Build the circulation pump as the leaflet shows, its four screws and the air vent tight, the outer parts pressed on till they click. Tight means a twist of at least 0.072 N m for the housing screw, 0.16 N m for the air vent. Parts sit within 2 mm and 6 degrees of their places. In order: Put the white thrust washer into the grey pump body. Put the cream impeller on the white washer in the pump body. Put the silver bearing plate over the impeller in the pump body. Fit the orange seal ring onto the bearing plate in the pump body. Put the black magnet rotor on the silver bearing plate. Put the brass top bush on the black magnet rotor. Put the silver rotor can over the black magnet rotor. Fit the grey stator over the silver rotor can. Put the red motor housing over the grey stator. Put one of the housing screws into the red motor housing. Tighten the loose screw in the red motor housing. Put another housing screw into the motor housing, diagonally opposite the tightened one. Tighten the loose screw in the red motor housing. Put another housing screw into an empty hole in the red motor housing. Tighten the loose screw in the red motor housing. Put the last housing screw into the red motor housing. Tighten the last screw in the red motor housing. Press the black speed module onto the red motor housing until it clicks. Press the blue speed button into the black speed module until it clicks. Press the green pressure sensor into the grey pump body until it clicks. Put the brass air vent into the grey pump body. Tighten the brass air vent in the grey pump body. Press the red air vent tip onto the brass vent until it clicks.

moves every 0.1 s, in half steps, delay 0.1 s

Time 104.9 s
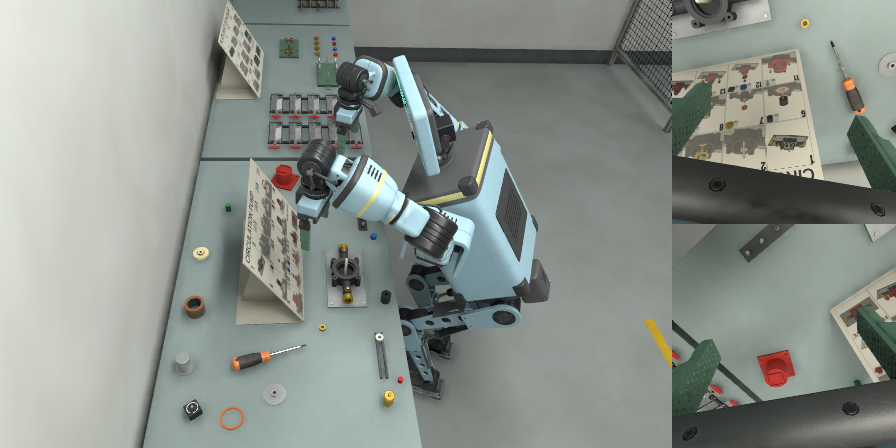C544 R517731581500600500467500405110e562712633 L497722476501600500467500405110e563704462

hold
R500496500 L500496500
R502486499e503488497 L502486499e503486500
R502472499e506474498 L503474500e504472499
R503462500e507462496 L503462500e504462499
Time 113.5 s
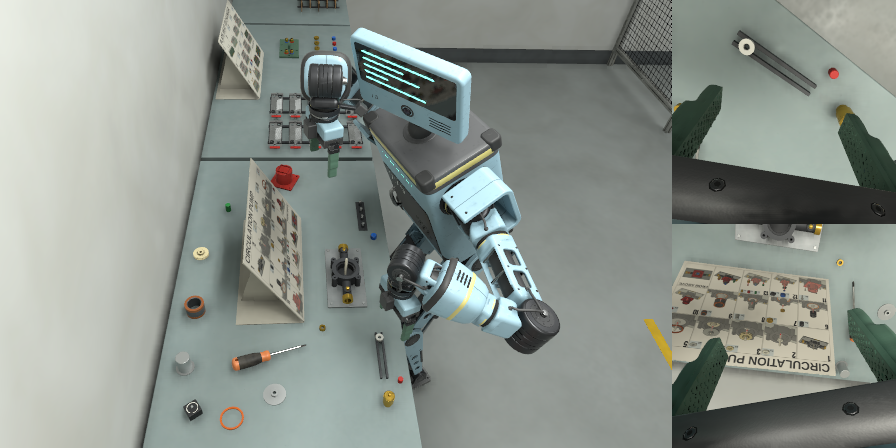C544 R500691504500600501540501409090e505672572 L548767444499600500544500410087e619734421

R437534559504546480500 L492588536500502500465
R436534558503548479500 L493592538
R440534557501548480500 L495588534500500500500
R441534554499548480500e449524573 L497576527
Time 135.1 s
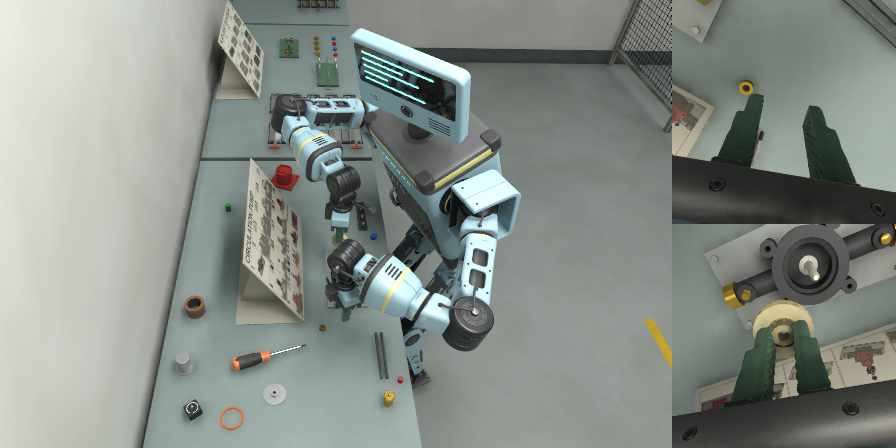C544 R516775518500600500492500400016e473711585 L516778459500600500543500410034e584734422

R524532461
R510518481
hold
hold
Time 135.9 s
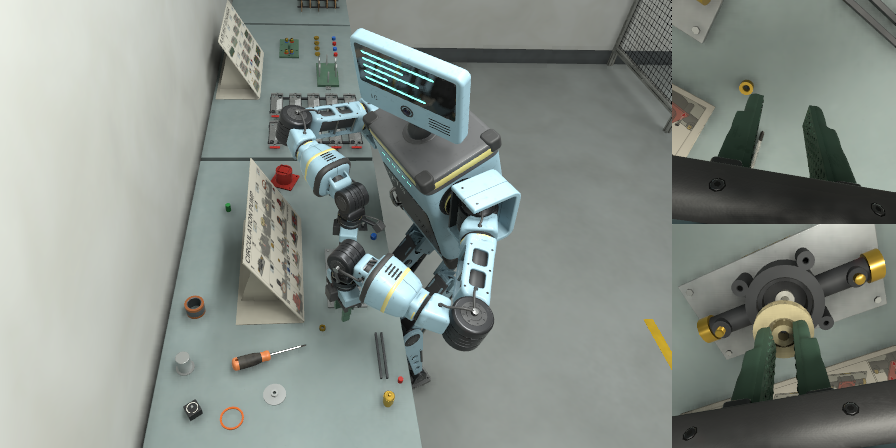C544 R520780511500600499493499400016e477714575 L516778459500600500543500410034e584734422

R499516498
R500520500
R500530500
R500540500
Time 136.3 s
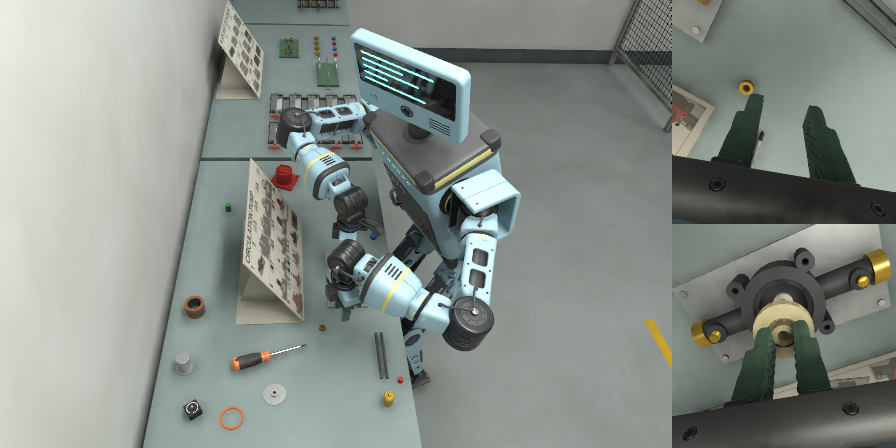C544 R520784510500600500493500400016e477715574 L516778459500600500543500410034e584734422

R500544500
R498544501
R499544498
R500542500
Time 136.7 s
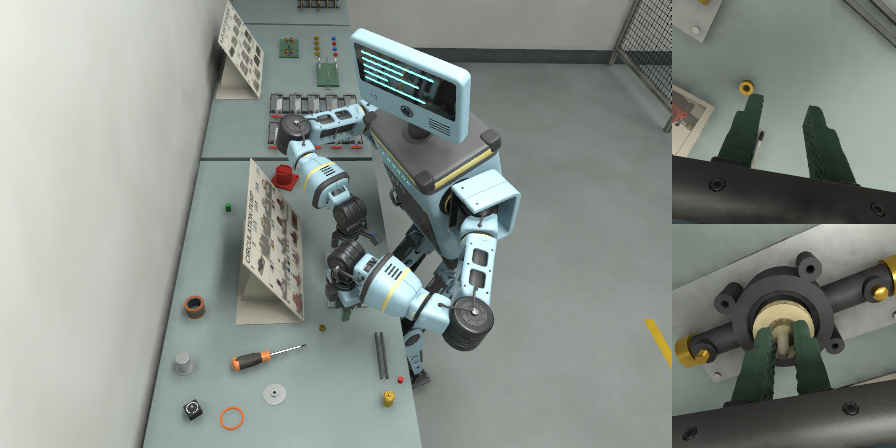C544 R520794510500600500493500400016e477721573 L516778459500600500543500410034e584734422

R500524500
hold
hold
R500500500500500500510
R500500500500500500506
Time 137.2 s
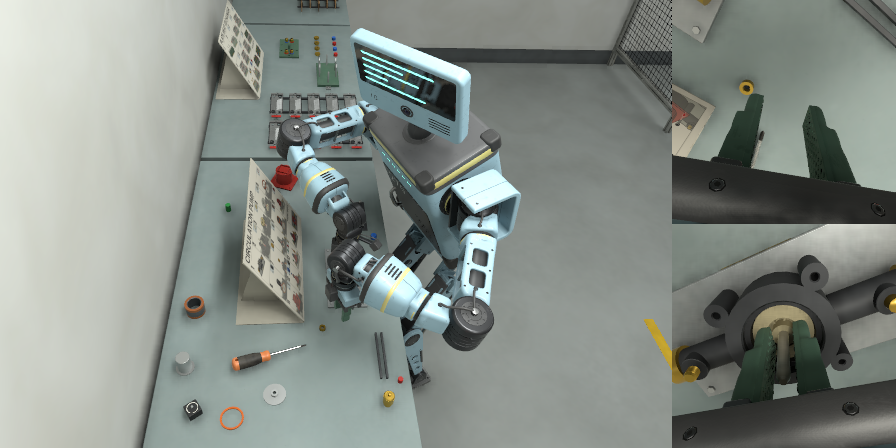C544 R520798510500600499493499400016e477724573 L516778459500600500543500410034e584734422

hold
hold
hold
hold
R500462500
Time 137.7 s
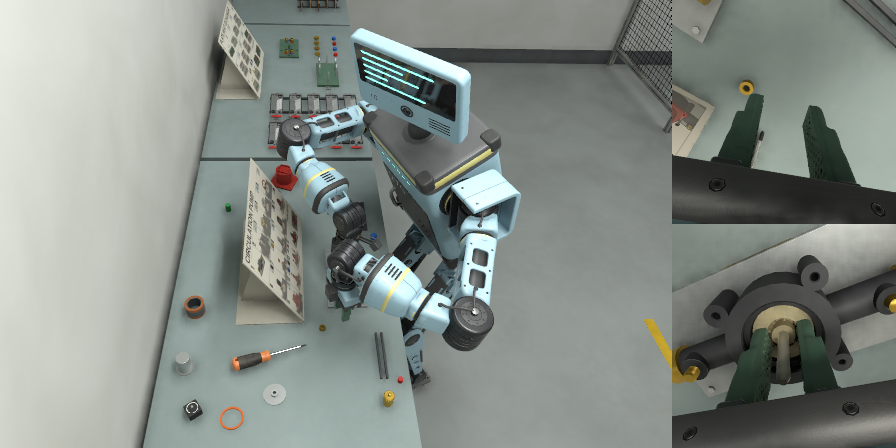C544 R520798510500600499493499400022e477724573 L516778459500600500543500410034e584734422

R500422500
R500408500
R501416502
R500450500
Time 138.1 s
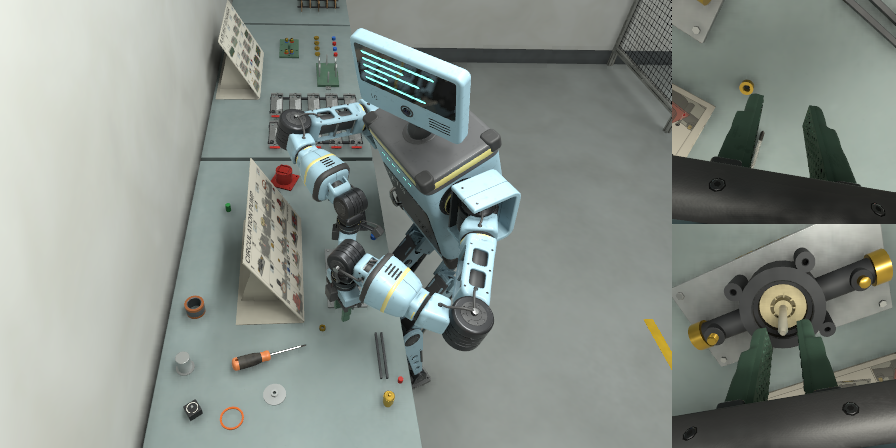C544 R520782510500600499492499400022e477717574 L516778459500600500543500410034e584734422

R500484500
hold
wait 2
B500502498
B499505495
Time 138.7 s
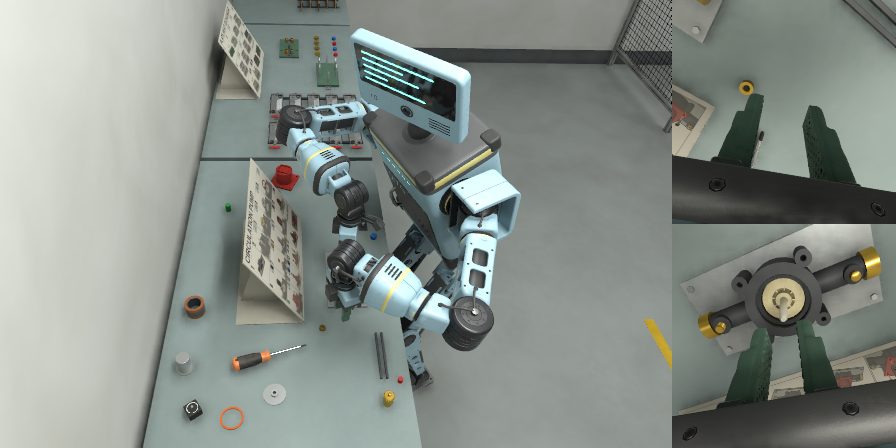C544 R520778510500600499493499400022e477714575 L516778459500600500543500410034e584734422

B499509492
B498513489
B498517486
B498520484
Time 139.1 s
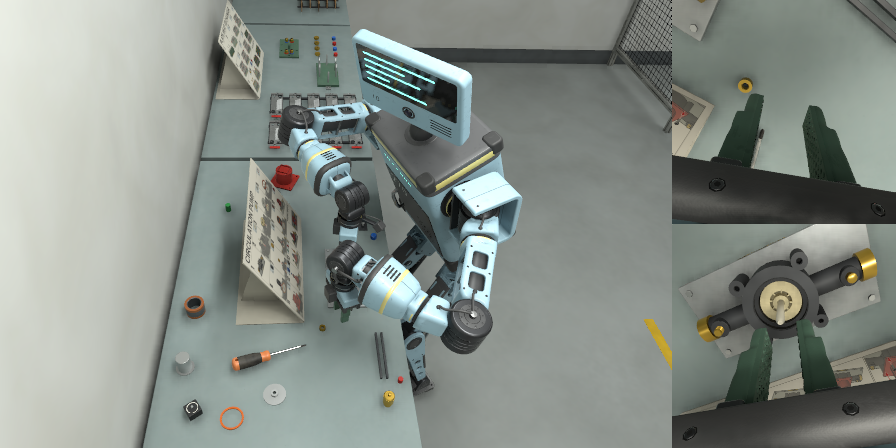C544 R521778509500600499490499400022e479714574 L516778457500600500541500409034e582734419

B498523481
B498526478
B497529476
B497531474
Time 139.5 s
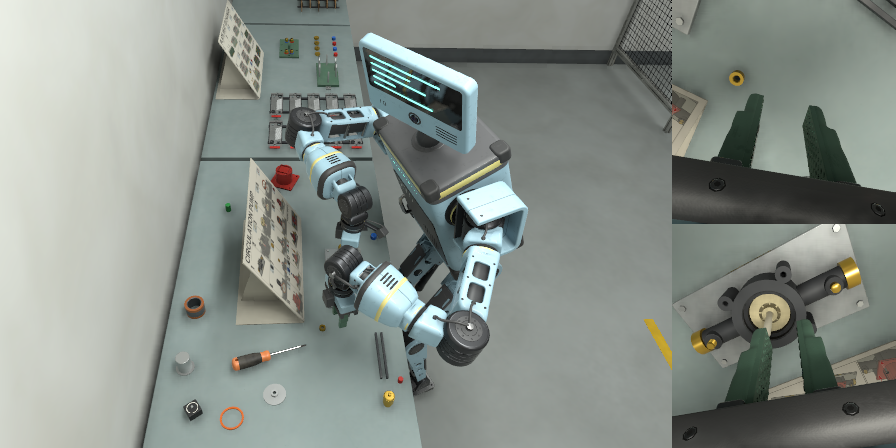C544 R523778504500600499484499401022e485714572 L514778453500600500536500407034e579734411

B497533472
B497534471
B497536469
B496537468
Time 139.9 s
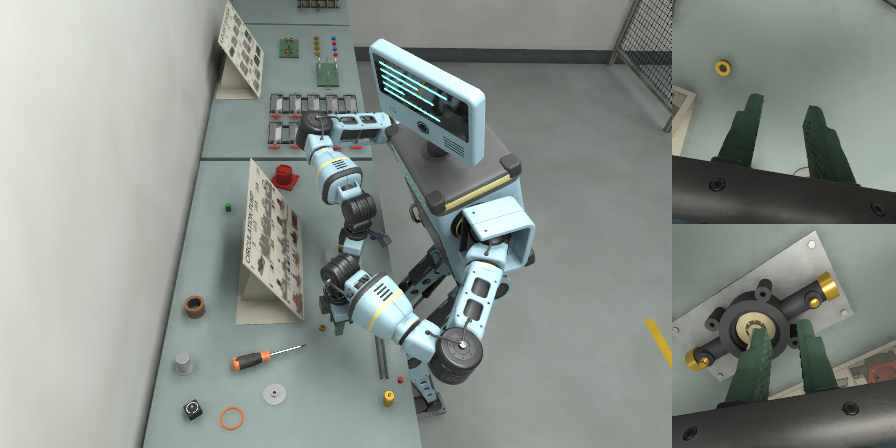C544 R525778498500600499476499403022e493714568 L512778447500600500528500404034e573734400

B496538468
B497538468
B497538468
B497537469
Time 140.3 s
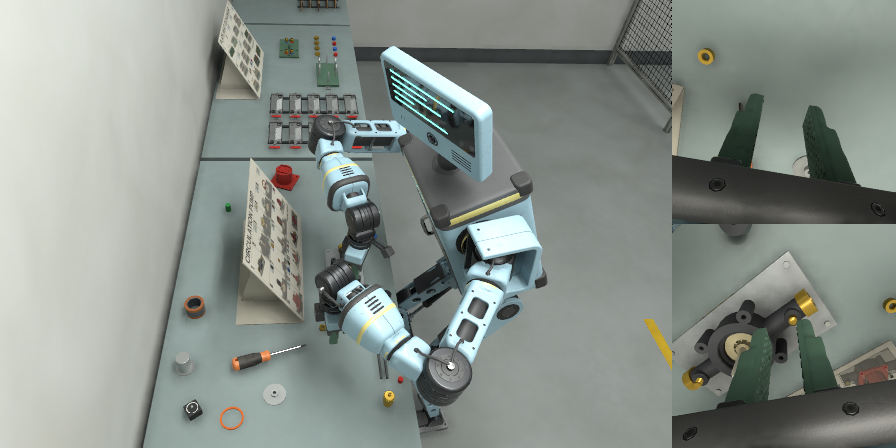C544 R527778489500600499467499406022e502714563 L510778441500600500518500402034e565734387

B497536470
B497535471
B496534471
B497532473
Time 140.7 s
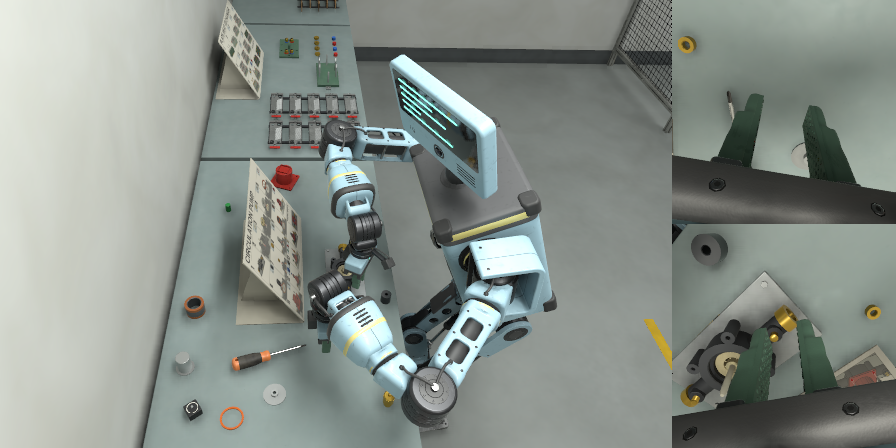C544 R528778481500600499458499409022e510714557 L506778434500600500509500400034e556734376

B497529475
B497526478
B498524480
B498521483
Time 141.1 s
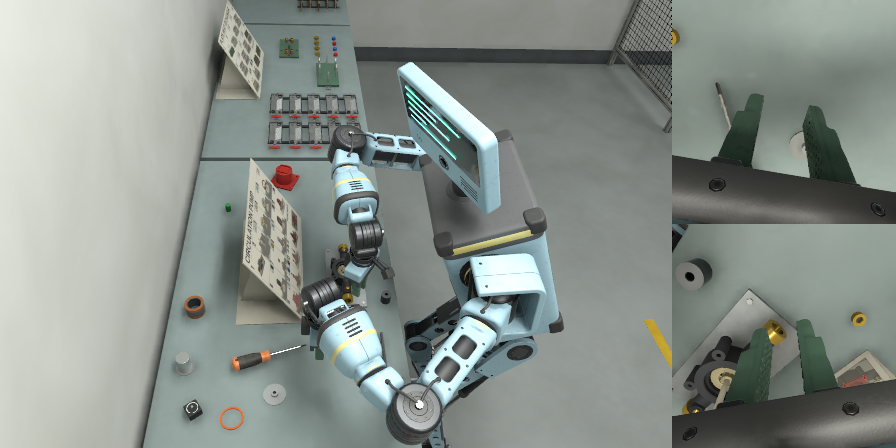C544 R528778475500600500451500413022e517714552 L503778430500600500501500400034e548734368

B498517485
B499513488
B499510492
B499507495
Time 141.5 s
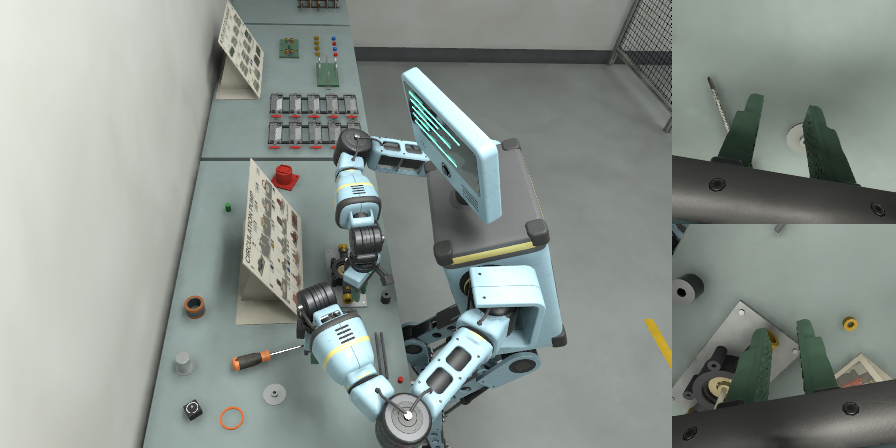C544 R528778471500600500447500415022e520714548 L500778427500600500496500400034e543734363

hold
hold
hold
hold
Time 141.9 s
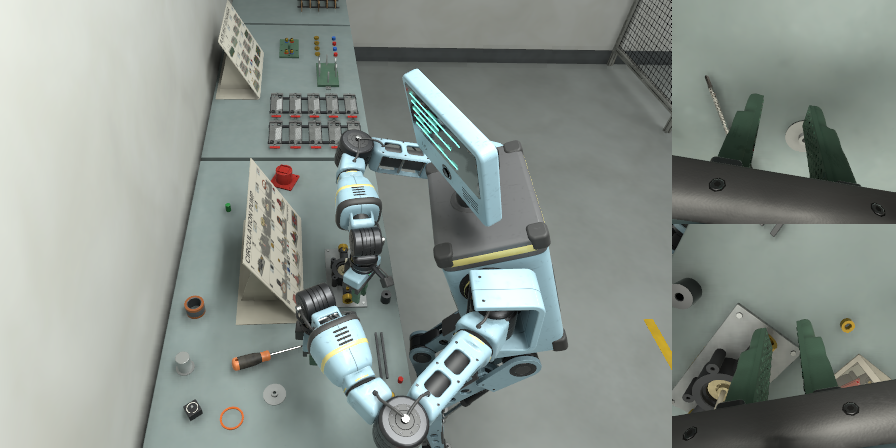C544 R528778470500600500446500416022e521714547 L500778426500600500495500400034e542734362

hold
hold
hold
hold
